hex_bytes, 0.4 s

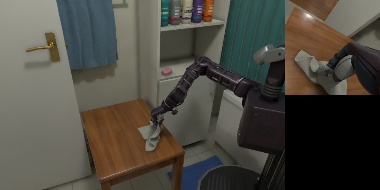R 62 683 884, -1 100 0, -99 -1 13, 3, tips 14 22 104, 17 37 104, 4 38 105, -11 38 102, -24 40 92. Camera 1299, -1 49 87, 100 2 0

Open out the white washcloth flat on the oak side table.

81F4E49A57FE8105C2FFF800800800800800800800800800800800800800800800
